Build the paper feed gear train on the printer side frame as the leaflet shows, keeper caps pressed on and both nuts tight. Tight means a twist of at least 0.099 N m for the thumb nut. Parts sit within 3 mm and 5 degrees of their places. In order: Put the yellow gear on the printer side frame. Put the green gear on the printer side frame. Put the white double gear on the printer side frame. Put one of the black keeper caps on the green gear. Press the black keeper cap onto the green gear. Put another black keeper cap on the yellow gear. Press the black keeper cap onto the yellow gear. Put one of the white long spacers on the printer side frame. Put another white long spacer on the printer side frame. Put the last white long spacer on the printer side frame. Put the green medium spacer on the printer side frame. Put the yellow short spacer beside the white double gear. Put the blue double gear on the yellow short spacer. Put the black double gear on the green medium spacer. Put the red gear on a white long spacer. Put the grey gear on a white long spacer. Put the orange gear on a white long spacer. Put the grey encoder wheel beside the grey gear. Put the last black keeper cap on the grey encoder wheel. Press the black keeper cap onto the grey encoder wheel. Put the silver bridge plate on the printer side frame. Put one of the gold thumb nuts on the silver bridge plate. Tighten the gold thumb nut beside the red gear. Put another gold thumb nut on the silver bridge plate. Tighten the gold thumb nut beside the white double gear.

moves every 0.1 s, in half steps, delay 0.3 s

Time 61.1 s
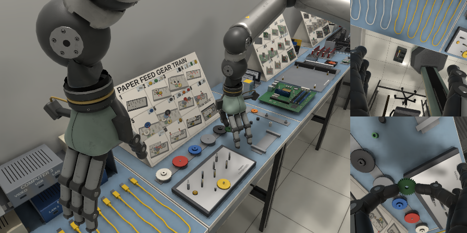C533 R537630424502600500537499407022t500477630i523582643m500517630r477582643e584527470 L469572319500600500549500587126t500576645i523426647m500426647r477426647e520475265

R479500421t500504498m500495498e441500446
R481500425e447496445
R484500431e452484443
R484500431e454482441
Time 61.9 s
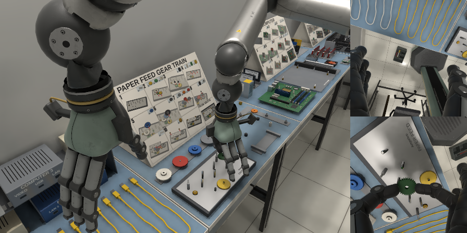C533 R526630389502600500538499408022t500477630i523582643m500517630r477583643e557526445 L469572319500600500549500587126t500576645i523426647m500426647r477426647e520475265

R488520463
R490528473
R493530484
R496528492
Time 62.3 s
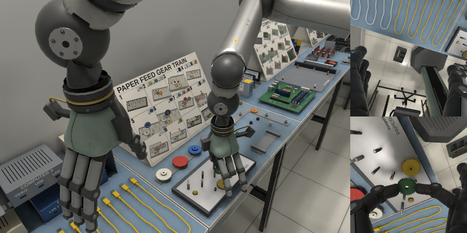C533 R522633378502600500538499408022t500477630i523582643m500517630r477583643e551529436 L468572319500600500549500587126t500576645i523426647m500426647r477426647e521475265

R496522496
R498518498
R500512498
R502506498
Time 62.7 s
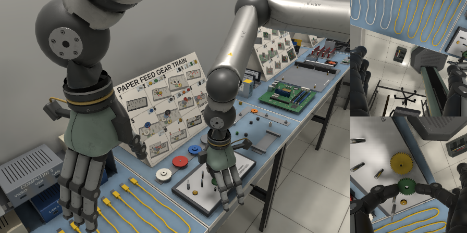C533 R520639375502600500538499408022t500477630i523582643m500517630r477583643e549533433 L468573319500600500549500587126t500576645i523426647m500426647r477426647e521475265

hold
R502500502
hold
hold
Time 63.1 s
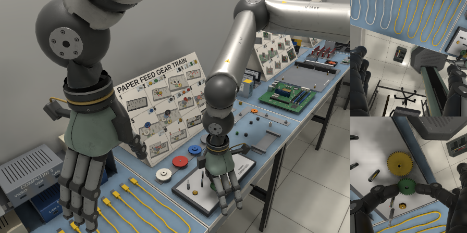C533 R520642374502600500538499408022t500477630i523582643m500517630r477583643e548535432 L469573319500600500549500587126t500576645i523426647m500426647r477426647e521475265

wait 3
R504498502
hold
R502498502
hold
hold
R502500500502500500500
